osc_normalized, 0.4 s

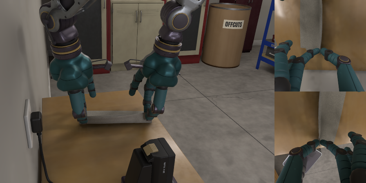R 615 189 914, 20 -4 -98, 63 -76 16, 0, tips 0 -17 233, 37 124 232, 0 10 235, -37 124 232. L 796 334 915, -2 -21 -98, -60 78 -16, 0, tips 0 15 232, 37 -124 232, 0 -13 236, -37 -124 232. Camera 271 975 1389, 41 -81 -42, -88 -46 4

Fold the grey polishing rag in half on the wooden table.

[-0.044, 0.050, -0.062, 0.000, 0.000, -0.001, 1.00, 0.000, -0.025, 0.012, 0.000, -0.007, 0.007, 0.000, 0.038, 0.025, 0.000, -0.008, 0.008, -0.042, 0.050, -0.057, 0.000, 0.000, -0.001, 1.00, 0.000, 0.031, 0.013, 0.000, -0.012, -0.005, 0.000, -0.044, 0.019, 0.000, -0.012, -0.005]
